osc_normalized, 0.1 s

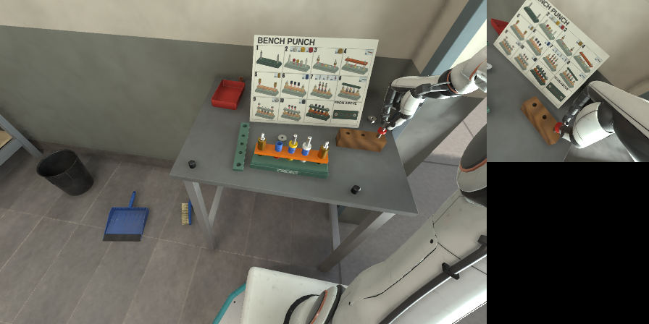R 649 -177 116, 0 0 -100, 95 31 0, 0, tips 21 50 177, 23 78 178, 9 64 89, -14 61 79, -31 59 72. Base. Camera 16 170 597, 62 12 -78, 19 -98 0

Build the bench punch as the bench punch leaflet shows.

[0.003, -0.001, 0.042, 0.000, 0.000, 0.000, 1.00, 0.000, 0.000, 0.000, 0.000, 0.000, 0.000, 0.000, 0.000, 0.000, 0.000, 0.000, 0.000, 0.000, 0.000, 0.000, 0.000, 0.000, 0.000]
